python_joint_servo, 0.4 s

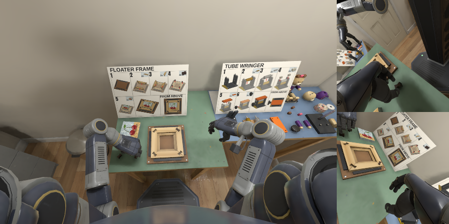R joints 23 -7 9 120 34 -96 -57, 345 -245 117, 0 0 -100, 82 58 0, 38, tips 15 20 124, 24 73 125, 7 73 125, -10 40 66, -21 39 59. L joints 8 -2 4 100 37 -113 -108, 294 156 39, 0 -2 -100, 28 96 -2, 11, tips 15 -28 125, 15 -65 126, 7 -43 74, -10 -40 66, -22 -39 60. Torso joints 662. Base. Camera 102 -3 710, 55 -3 -84, -5 -100 0
right.servo_j([0.396, -0.117, 0.149, 2.098, 0.601, -1.668, -0.998])
right.gripper.move(0.038)
right.move_thumb(0.015, 0.020, 0.124)
right.move_index(0.024, 0.073, 0.125)
right.move_middle(0.007, 0.073, 0.125)
right.move_ring(-0.010, 0.040, 0.066)
right.move_little(-0.021, 0.039, 0.059)
left.servo_j([0.136, -0.032, 0.074, 1.737, 0.641, -1.974, -1.890])
left.gripper.move(0.011)
left.move_thumb(0.015, -0.028, 0.125)
left.move_index(0.015, -0.065, 0.126)
left.move_middle(0.007, -0.043, 0.074)
left.move_ring(-0.010, -0.040, 0.066)
left.move_little(-0.022, -0.039, 0.060)
torso.move(0.662)
base.move(0.000, 0.000, 0.000)

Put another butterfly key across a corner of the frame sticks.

right.move_middle(0.007, 0.074, 0.125)
left.servo_j([0.133, -0.033, 0.072, 1.718, 0.638, -1.955, -1.898])
left.move_little(-0.021, -0.039, 0.060)
